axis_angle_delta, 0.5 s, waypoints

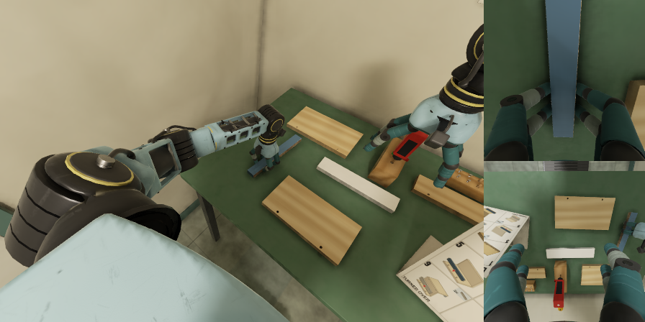R 526 -17 336, 0 0 -100, 0 100 0, 112, tips 19 -66 131, 19 66 131, -19 66 131, -19 -66 131. L 535 314 15, 0 0 -100, -12 -99 0, 26, tips 19 20 130, 19 -23 131, -19 -23 131, -19 20 130. Base. Head 42 52. Camera 111 51 670, 45 40 -79, 66 -75 0

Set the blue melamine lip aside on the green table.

right rotation: 0.78 -0.55 0.31 0.1
left position: 0.0 0.1 5.2; rotation: -0.11 -0.99 0.09 0.1; gripper: 1.2; thumb: 0.0 -3.5 -2.1; index: 0.0 5.0 -3.9; middle: 0.0 5.0 -3.9; ring: 0.0 -4.7 -3.6
base: 0.0 0.0 0.0
